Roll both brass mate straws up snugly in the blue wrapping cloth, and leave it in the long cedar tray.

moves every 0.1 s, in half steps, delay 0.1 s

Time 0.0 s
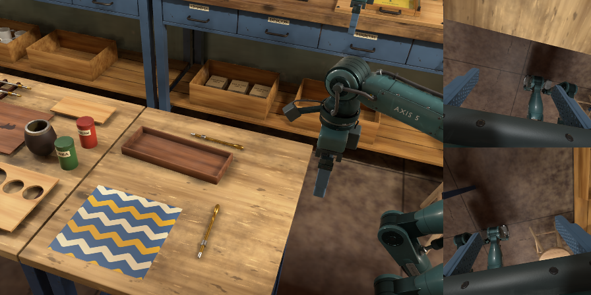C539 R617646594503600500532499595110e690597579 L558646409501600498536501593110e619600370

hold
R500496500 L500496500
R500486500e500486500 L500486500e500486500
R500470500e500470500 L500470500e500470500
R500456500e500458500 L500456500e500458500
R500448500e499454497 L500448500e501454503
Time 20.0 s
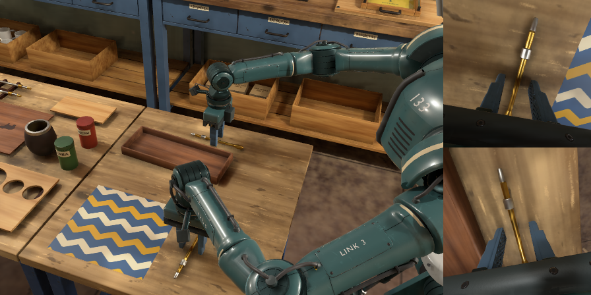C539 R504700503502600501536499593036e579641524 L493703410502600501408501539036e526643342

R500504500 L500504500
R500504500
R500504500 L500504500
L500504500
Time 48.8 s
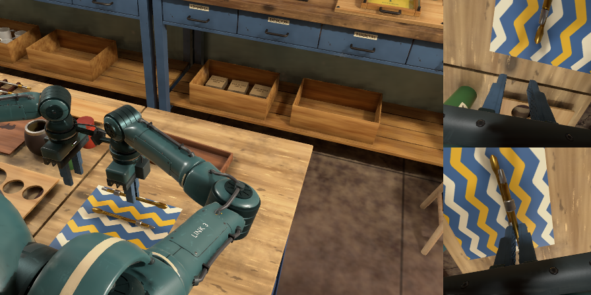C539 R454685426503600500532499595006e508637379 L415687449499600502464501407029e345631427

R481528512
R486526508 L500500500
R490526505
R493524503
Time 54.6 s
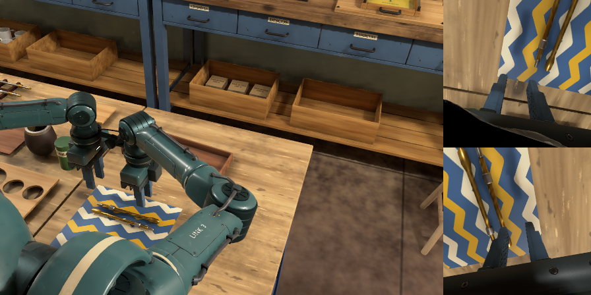C539 R461691432503600501532498595026e508639379 L428693452499600502464501407031e357634428

R526508504 L527518498
R522512502500500500505 L524518499
R518514502 L520518498
R513514501 L517516499500500500500
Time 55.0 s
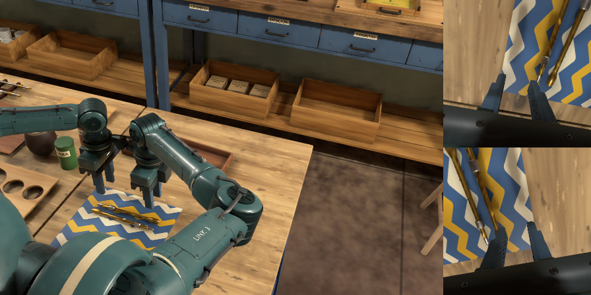C539 R466693433503600501532499595031e510639377 L434697452499600502464501407035e363636428

R511514502 L512518500
R506516502500500500503 L509518501500500500503
R503516502 L504516500
R502512501 L502510501500500500496
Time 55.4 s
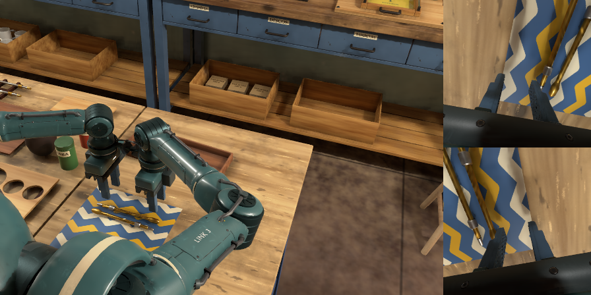C539 R468696433503600501532499595034e511640377 L436700452499600502464501407038e366637427

L500506500
hold
hold
hold
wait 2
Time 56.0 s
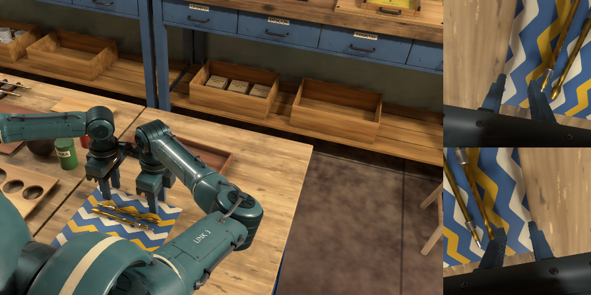C539 R468697433503600501532499595034e510641376 L436702452499600502464501407034e367638427

R500504500 L500502500
R500508500 L500506500
R498510499 L501508498
R500508500 L501510498
R500508500 L501510498
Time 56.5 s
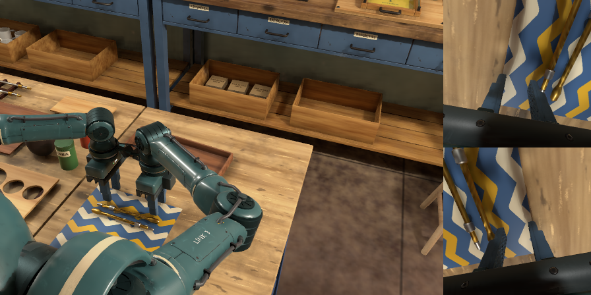C539 R468699433503600501532499595034e510641376 L436703451499600502464501407034e367639427

R500508500 L500510500
R500506500
hold
hold
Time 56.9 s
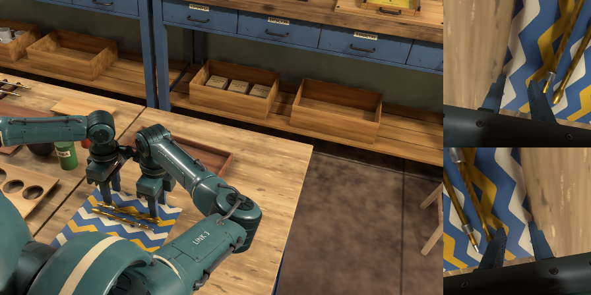C539 R468700433503600501532499595034e510642376 L436704451499600502464501407034e367639426

hold
R500502500
R500504500 L500504500
R500506500 L500506500
R500506500 L500508500
hold
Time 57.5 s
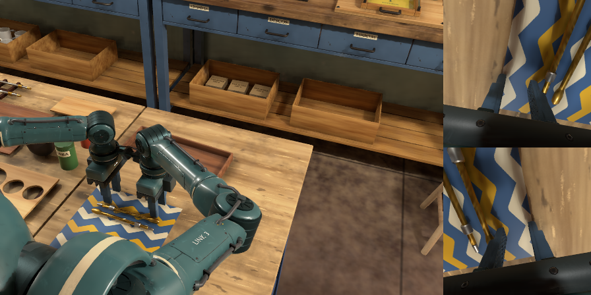C539 R468701433503600501532498595034e510642376 L436704451499600502464501407034e367640426

R500508500
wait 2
R500506500
hold
R498506499500500500497 L498506499500500500497
L499506497
R499506497500500500497 L499506497500500500497
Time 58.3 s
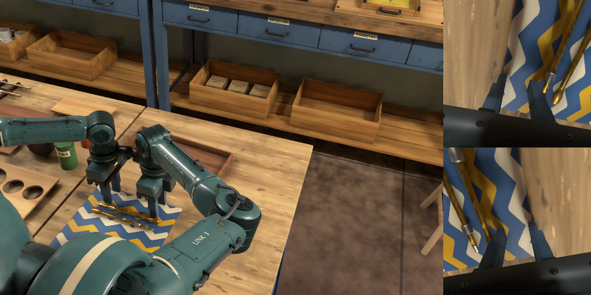C539 R468701433503600501532499595032e510642376 L436704451499600502464501407031e367640426

R499506497 L498506496
R498506496500500500497 L498506496500500500497
R499506494 L498508496
R500508496500500500497 L498508496500500500497
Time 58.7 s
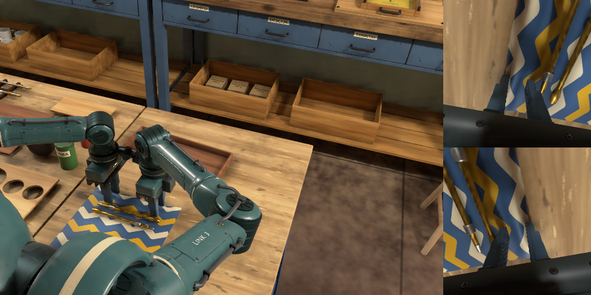C539 R468701433503600501532498595026e510642376 L436704451499600502464502407025e367640426

R500508496
R499508497498500499497
R500506496 L498506496
R500506496500500500497 L496508495499500502497
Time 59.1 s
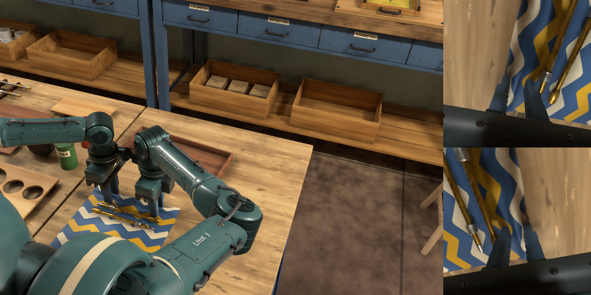C539 R467701432503600501532498595020e510642376 L436704450499600502464502407022e366640426

R500508496
R499508497 L498506496500500500497
R500508496 L498508496
R499506494498500499497 L498508496500498500497
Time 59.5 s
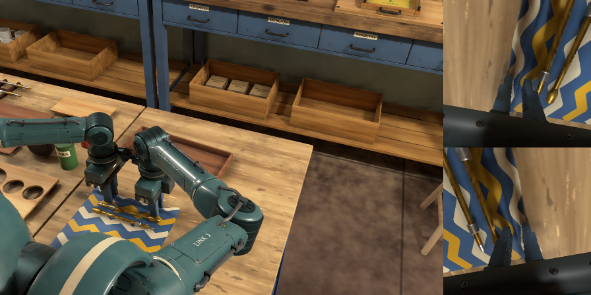C539 R467701432503600501531498595017e510643375 L436704450499600502464502407015e366640426

R499508494
R499508497500500500497 L498506496
R500508496
R500506496500500500497 L498508496499500502497
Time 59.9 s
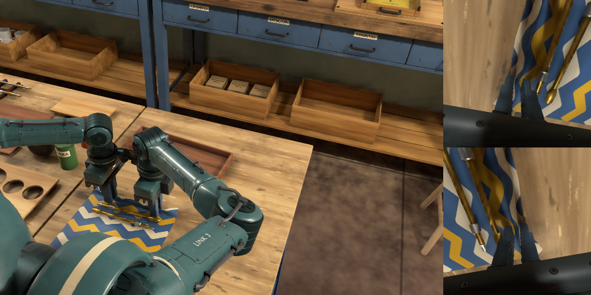C539 R467701431503600501531498595010e511643375 L436704449499600502464502407012e366640426

R499506494 L498508496
R499508497500500500503 L498508496500500500497
R500508496 L496508495
R499508494498500499497 L497506498498500499505
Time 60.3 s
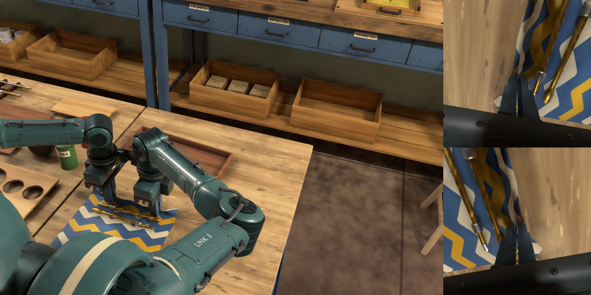C539 R467701431503600501531498595006e511643375 L435704448499600502464502407002e365640426

L497508498
R499508494 L496508495499500502495
hold
R500506496
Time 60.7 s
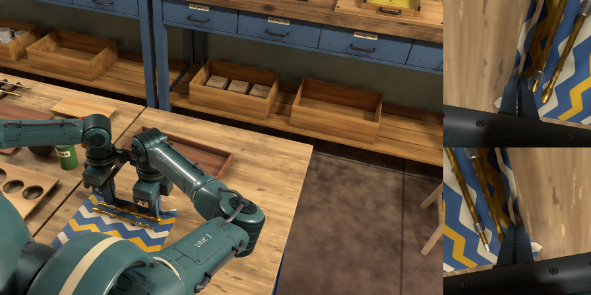C539 R467701430503600501531498595002e511643375 L435704448499600502464502407002e365640426

L497506498
R499508497
hold
L498508499
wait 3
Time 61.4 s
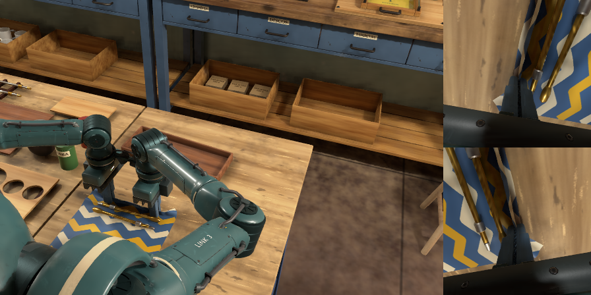C539 R466701430503600501531498595002e511643375 L435704448499600502464502407002e365640426

R500504496500500500500 L499504497500500500500
R502500494 L499502497501500498500
R503498495503502499500 L499498497503500499500
R501494498504502498500 L499496497503500499500
R500494500504500498500 L498492499504500498500
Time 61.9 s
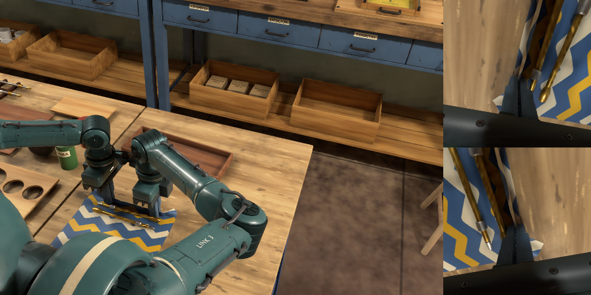C539 R467700429503600502532497595002e512643374 L435704447500600503464503407002e364640426

R498494499506500499500 L498492499506500499500
R499494497506500499500 L498494499506500499500
R500494496506500499500 L499496497506500499500
R499496497506500499500 L497496498507500497500
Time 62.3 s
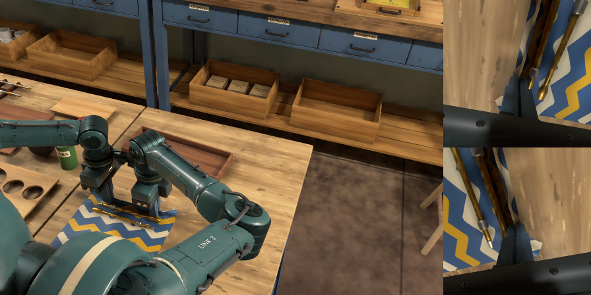C539 R466699428505600505532493595002e514643373 L435703447501600506464506407002e363640426

R499496497506500499500 L498496496
R499496497507500497500 L498496496506500499500
R499494497507500497500 L498496496507500497500
R498494496507500497500 L498496496507500497500
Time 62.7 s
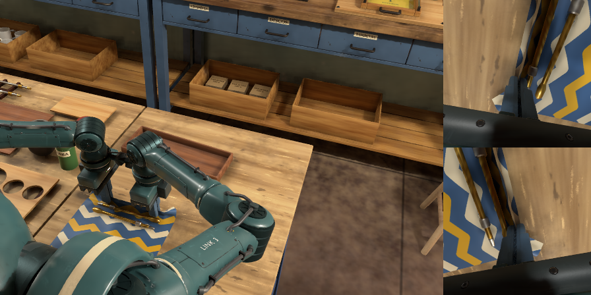C539 R466698428506599510532489594002e515643372 L434702446502599510464510407002e361640426

R498496496507500497500 L498496496507498497500
R499498494507500497500 L500498496508500498500
R499496494507500497500 L499498494508500498500
R499496497508500495500 L499498494508500498500
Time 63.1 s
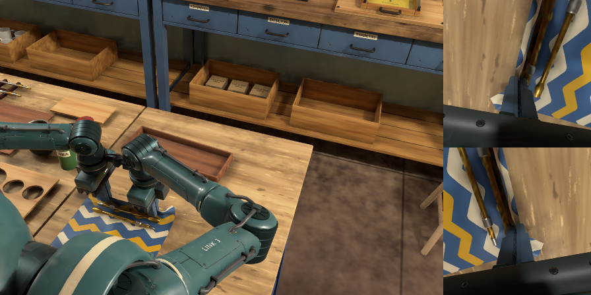C539 R466698427508599515532484593002e516643371 L434701445504599516465516408002e359640426

R499498497509500496500 L498496496509500496500
R499498494509500496500 L498496496509500496500
R499498494508500498500 L498496496508500495500
R499498494509500496500 L499498497509500496500
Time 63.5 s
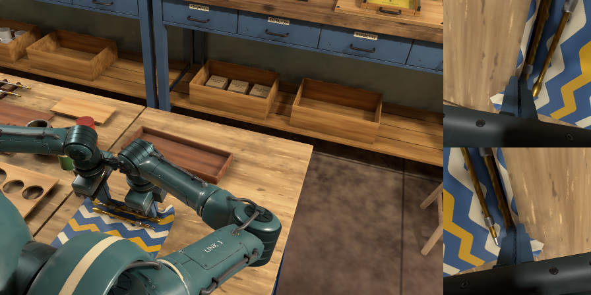C539 R466698426510597521531477592002e518643370 L434700444506597522465523409002e357640426

R499498494509500496500 L498498496509500496500
R497498493509500496500 L497498493511500498500
R497498493512500496500 L496498495511500498500
R497498493512500496500 L499498494512500496500
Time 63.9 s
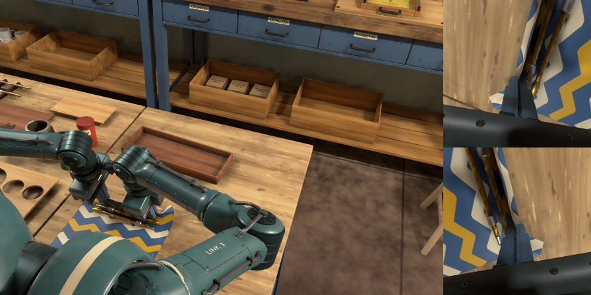C539 R465697425513595527531470590002e519643369 L433699444509595529466530411002e355640426

R498498496512500496500 L499498494512500496500
R499500494509500496500 L498500492512500496500
R497500493509500496500 L497500493509500496500
R497500493509500496500 L499500494509500496500
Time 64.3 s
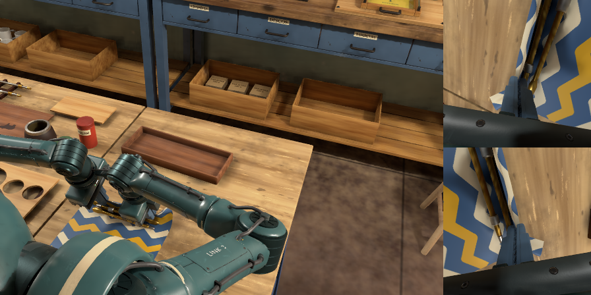C539 R465698423515592535530462588002e520644367 L433699442512592537467539414002e353641425

R499498494512500496500 L499500494509500496500
R499500494512500496500 L499500494511500498500
R497500493509500496500 L498500496511500498500
R499502494509500496500 L499500494509500496500
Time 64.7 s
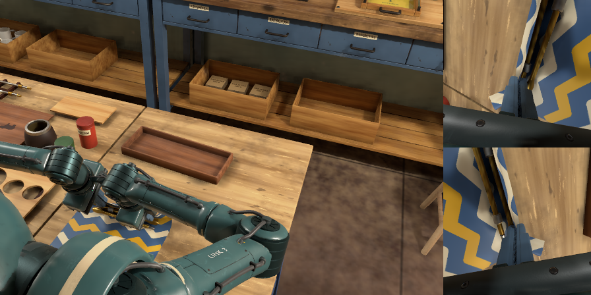C539 R464698422518589542528454584002e521645366 L433699441514589543468545417002e352642425

R499500494509500496500 L497500493509500496500
R499500494509500496500 L497500493509500496500
R499500494509500496500 L499500494509500496500
R499500494509500496500 L498500496509500496500
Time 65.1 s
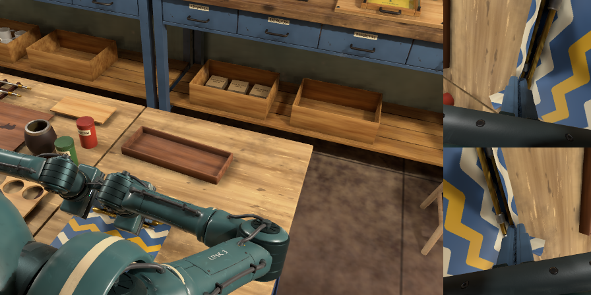C539 R464698421520585548527448581002e521646365 L432699440516586549469552420002e351643424

R499500494509500496500 L498500496509500496500
R499500494509500496500 L496500495509500496500
R499500494509500496500 L499500494509500496500
R499500494508500498500 L499500494509500496500e500500500
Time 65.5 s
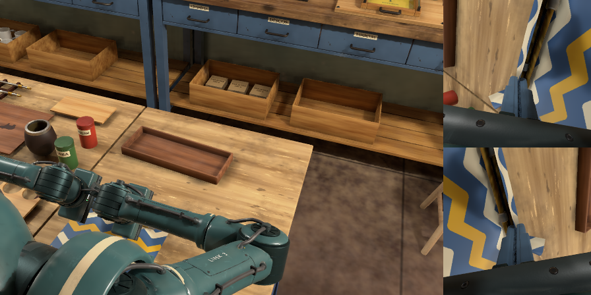C539 R463699420522581554526442577002e521647364 L432698439518582555470558424002e350644423

R499500494507500497500 L499502494508500498500
R498500496508500495500 L497500493508500498500
R496500495508500498500 L497500493508500498500
R498502496506500499500
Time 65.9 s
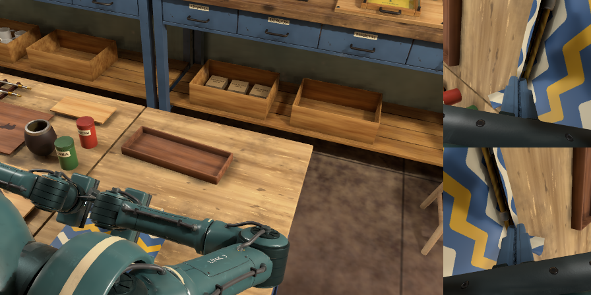C539 R463699419524577559524437574002e521648363 L432698438520578560471563428002e350645423

hold
hold
hold
hold
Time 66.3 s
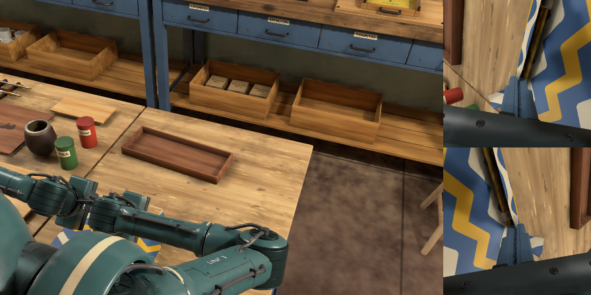C539 R463700418524576560524435572002e521649363 L431698437520576562472565429002e350645423

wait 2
R500498500497500501506e501490506 L500500500498498499514
R499496502494500501509 L500498500496498500509
R499496502494500501500 L500498500494500501500
R500498500494500501504 L500498500496500502504
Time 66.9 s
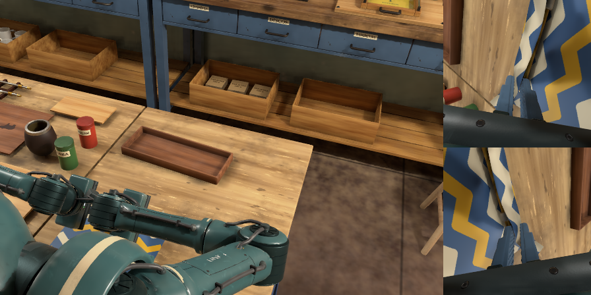C539 R463699418524577559524437574011e521648364 L431698437520577560472563428011e350645423

R500496500496500502500 L500498500496500502500
R500496500496500502504 L500498500494500501504
R500496500494500501500 L500498500494500501500
R499498502494500501505 L500498500496500502505
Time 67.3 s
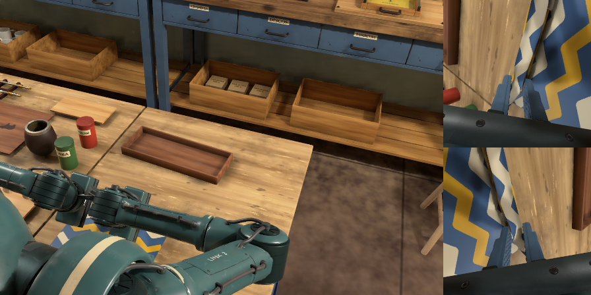C539 R463698418523580556525440576019e522647364 L431698437519580557472560425019e350644423

R499498502496500502500 L502498501496500502500
R500498500496500502504 L502498501494500501504
R503498499494500501500 L502496501494500501500
R502498501494500501504 L499498502494500501504
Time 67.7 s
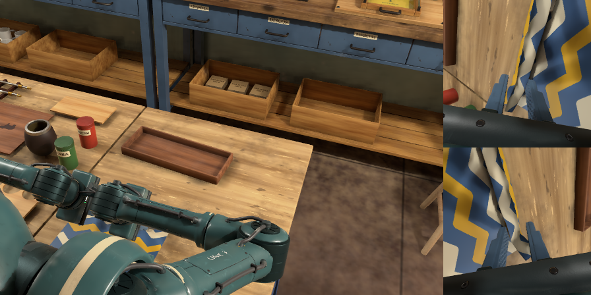C539 R463697418522582553526443578028e522646364 L432697437518582555471557423028e350644423

R502500501494500501500 L499498502496500502500
R500500500496500502500 L500498500496500502500
hold
hold
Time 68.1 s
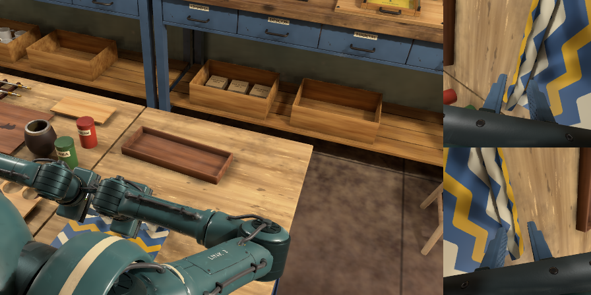C539 R463697419521584551527445579032e522646365 L432697438517584552470555422032e350643424

hold
R499500497492500502504 L500500500493500503504
R499500497486500503507 L498500499488500504507
R499498497485500505500 L499500497484500506500
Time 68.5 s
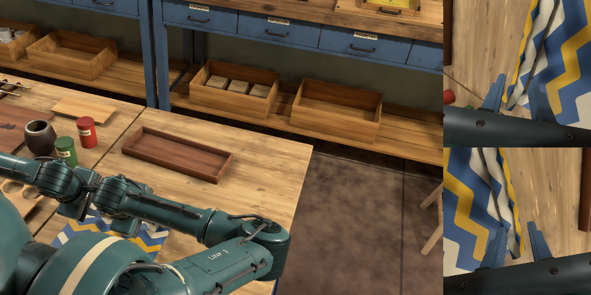C539 R463697418520586548527449581032e522646365 L432697438516585550469552420038e351643424

R499500497484500506511 L498500496482500505504
R499500497484500506500 L499498497483500504500
R498498499485500505514 L499500497485500505503
R498498499485502505500 L499500497484500506500
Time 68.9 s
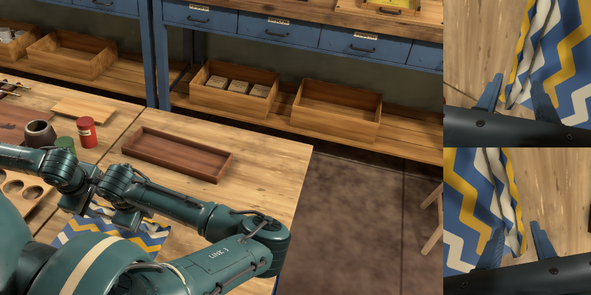C539 R463696418516591538529459587044e521644366 L431697437512591539468541415046e351641425

R498500499484500506500 L499500497484500506500
R498500499484500506500 L500500500484500506500
R498500499484500506503 L500500500484500506503
R500500500482500505500 L498502499482500505500
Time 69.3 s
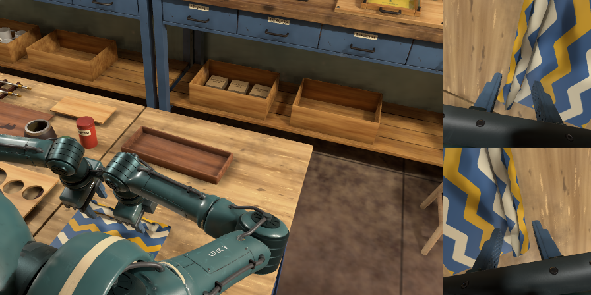C539 R462695417513595527531470590049e521644367 L431697437508596528466529411049e353640425

R500502500482500505500 L498502499483500504500
R500502500485500505500 L500502500485500505500
R501502498485500505504 L500500500484500506504
R501502498484500506500 L501500498484500506500
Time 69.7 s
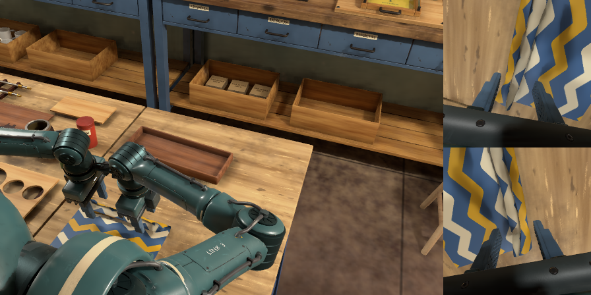C539 R462695418509598515531483593052e519643369 L431698436504598517465517408052e354640426

R500502500484500506500 L501500498484500506500
R500502500484500506500 L500502500484500506500
R500502500485500505500 L500502500485500505500
R500500500491500504500 L500502500490500501500
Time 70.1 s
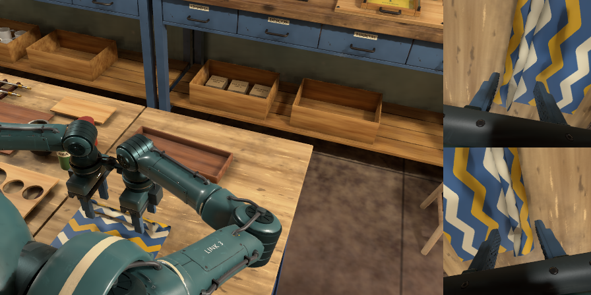C539 R463694418504600504532495595053e518643370 L431698436500600505465505407053e357640426

R497500501496500502504 L500500500496500500504
R500500500
L500500500500500500497
R500500500500500500497
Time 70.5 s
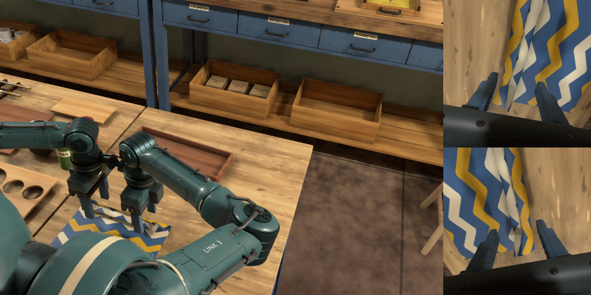C539 R463694418503600501532499595057e517643371 L431698436500600502464502407057e358640426

hold
R500500500
hold
hold
R501496503500500500493 L500496500500500500493e502490504
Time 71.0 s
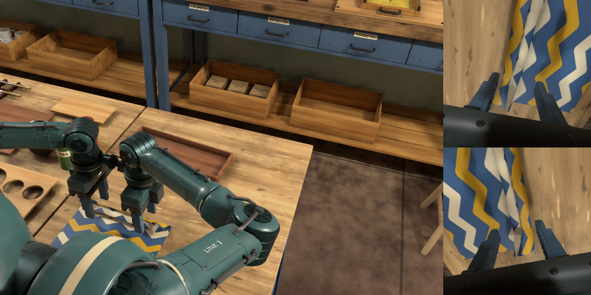C539 R463694418503600501532499595054e517643371 L431698436500600502465502407054e358640426

R501492503500500500486 L500490500500500500486
R501490506 L502490501
R501492506500500500491 L501494503500500500490
R503496507 L502498504
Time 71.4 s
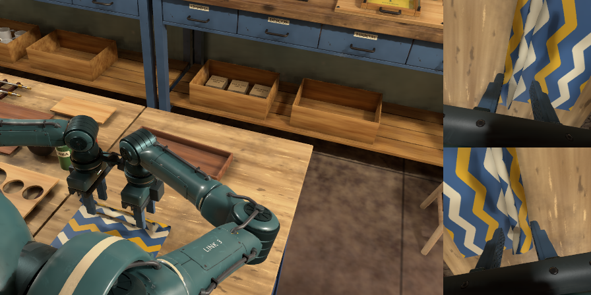C539 R463693419503600501532498595035e517642371 L431697436500600502465502406035e358638427

R505500508500500500490 L502500504500500500490
R504502509 L502500504
R504502509500500500490 L501500506500500500490
R502502508 L501500506
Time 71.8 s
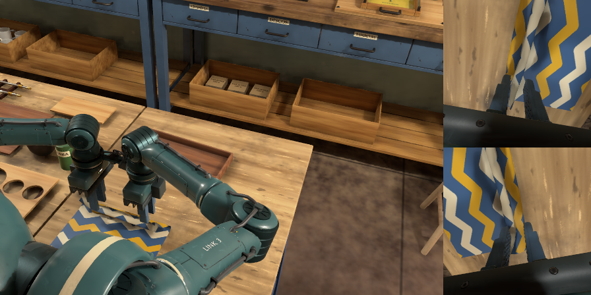C539 R463693420503600501532499595017e516642372 L431697437500600502465502407017e358638427

R503500507500500500494 L501502506500500500494
R501502506
R501502506 L501502503
R501504503
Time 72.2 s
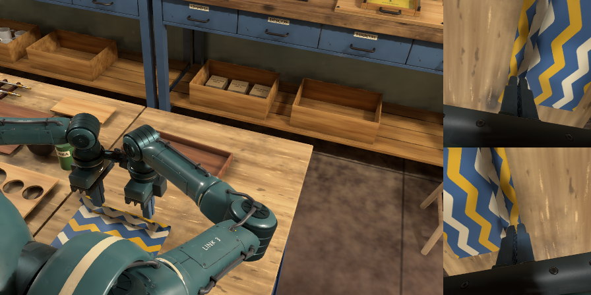C539 R464693422503600500532499595003e516642372 L432697438500600502465501407002e359638427

R499504502 L500504500
R500506500 L500506500
R500506500 L500510500
R501508498 L500510500
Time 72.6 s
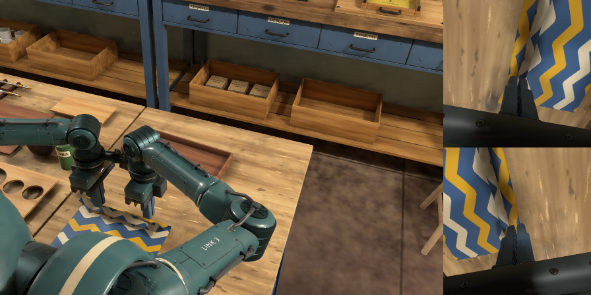C539 R464694422503600501532499595003e515642372 L432698438500600502465502407002e359638427

R500508500 L498510499
hold
R500502500
hold
